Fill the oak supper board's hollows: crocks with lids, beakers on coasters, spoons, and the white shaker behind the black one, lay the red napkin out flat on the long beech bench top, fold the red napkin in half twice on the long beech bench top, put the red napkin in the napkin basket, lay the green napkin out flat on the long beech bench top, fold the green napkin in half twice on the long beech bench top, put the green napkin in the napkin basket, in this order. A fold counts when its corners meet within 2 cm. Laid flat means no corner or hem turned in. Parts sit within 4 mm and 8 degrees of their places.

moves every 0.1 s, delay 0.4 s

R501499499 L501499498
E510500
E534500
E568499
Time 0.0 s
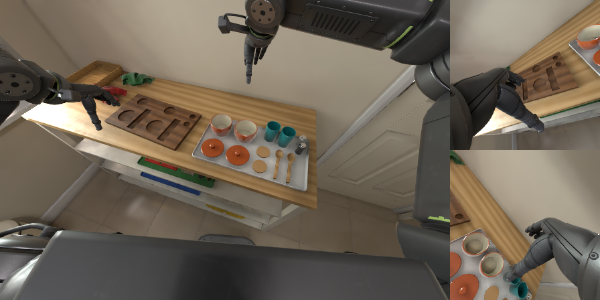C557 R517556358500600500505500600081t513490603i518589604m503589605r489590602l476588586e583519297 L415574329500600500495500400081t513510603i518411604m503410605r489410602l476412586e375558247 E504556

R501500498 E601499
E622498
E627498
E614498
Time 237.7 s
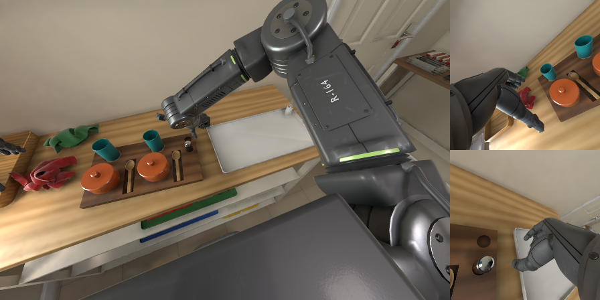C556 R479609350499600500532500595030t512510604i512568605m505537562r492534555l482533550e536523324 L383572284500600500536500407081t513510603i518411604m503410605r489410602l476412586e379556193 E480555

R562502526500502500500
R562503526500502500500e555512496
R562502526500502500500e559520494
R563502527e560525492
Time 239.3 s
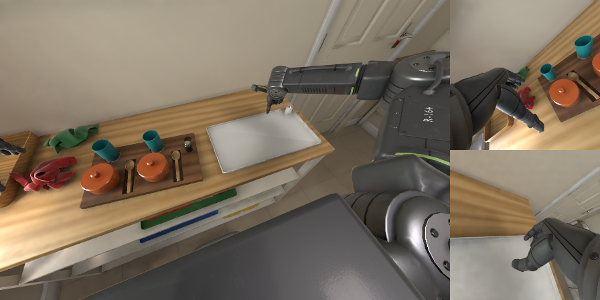C556 R555609387500600499539501592030t512510604i512568605m505537562r492534555l482533550e597540313 L382572284500600500536500407081t513510603i518411604m503410605r489410602l476412586e379556193 E480555

R539515520
R529514515
R520512511
R512507506
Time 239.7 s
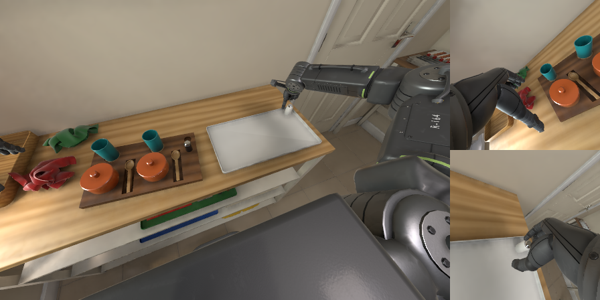C556 R573611395500600499541501591030t512510604i512568605m505537562r492534555l482533550e600543311 L382571284500600500536500407081t513510603i518411604m503410605r489410602l476412586e379555193 E480555

hold
hold
hold
hold
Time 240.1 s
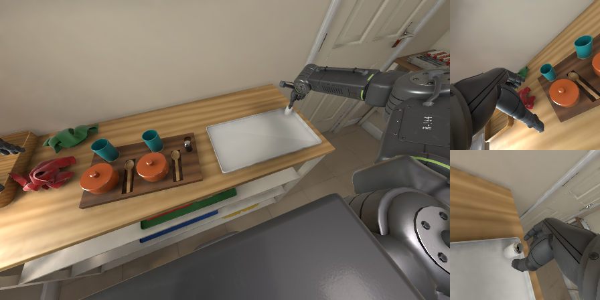C556 R581615400500600500541501591030t512510604i512568605m505537562r492534555l482533550e599546312 L382571284500600500536500407081t513510603i518411604m503410605r489410602l476412586e379555193 E480555

hold
hold
R498500499
hold
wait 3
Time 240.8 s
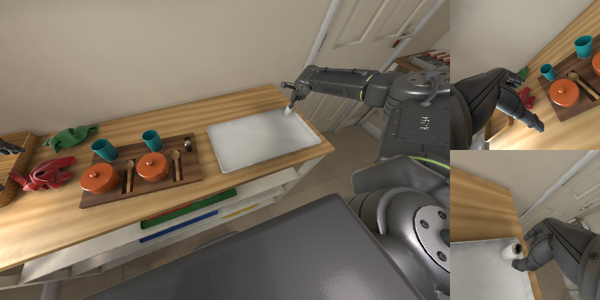C556 R581616400500600500541500591030t512510604i512568605m505537562r492534555l482533550e599546312 L382571284500600500536500407081t513510603i518411604m503410605r489410602l476412586e379555193 E480555

R500501500
R500503501
R500507503
R500510503
R500512503
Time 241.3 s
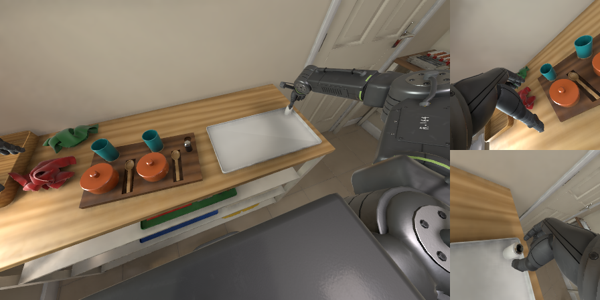C556 R581616400500600500541500591030t512510604i512568605m505537562r492534555l482533550e599546312 L382571284500600500536500407081t513510603i518411604m503410605r489410602l476412586e379555193 E480555

R500513501
R501512500
R501509500
R500506499
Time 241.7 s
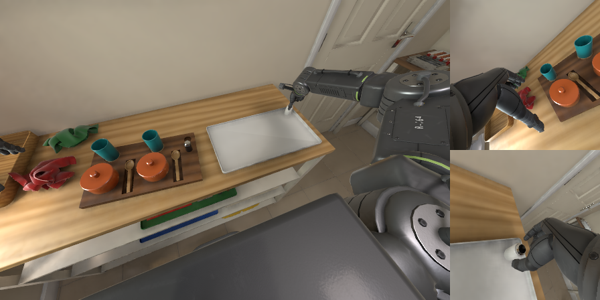C556 R580619401500600500541500591030t512510604i512568605m505537562r492534555l482533550e597547314 L382571284500600500536500407081t513510603i518411604m503410605r489410602l476412586e379555193 E480555

R500503499
hold
hold
hold
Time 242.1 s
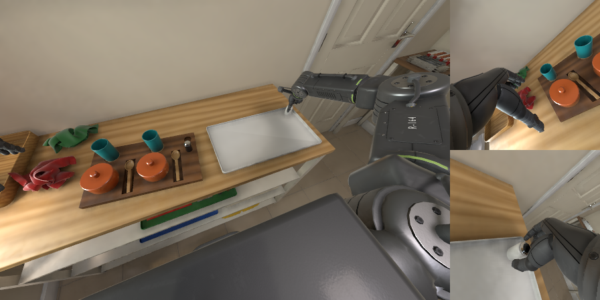C556 R581622402500600500541500591030t512510604i512568605m505537562r492534555l482533550e596549315 L382571284500600500536500407081t513510603i518411604m503410605r489410602l476412586e379555193 E480555

Rt500505500i500495500
hold
Rt500505500i500495500
Rt500504500i500495500
Rt500504500i500495500
Rt500504500i500495500
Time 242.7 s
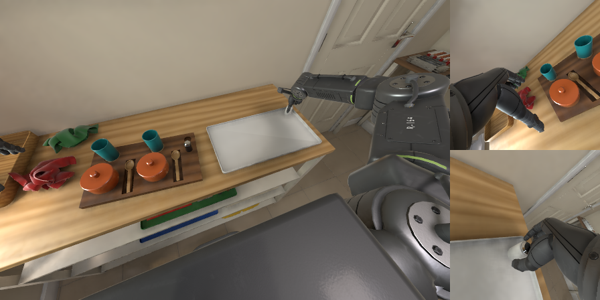C556 R581623402500600500541500591027t512512604i512566605m505537562r492534555l482533550e596549315 L382571284500600500536500407081t513510603i518411604m503410605r489410602l476412586e379555193 E480555

Rt500504500i500495500
Rt500504500i500495500
Rt500501500i500499500
Rt501505499i501494499l500500499
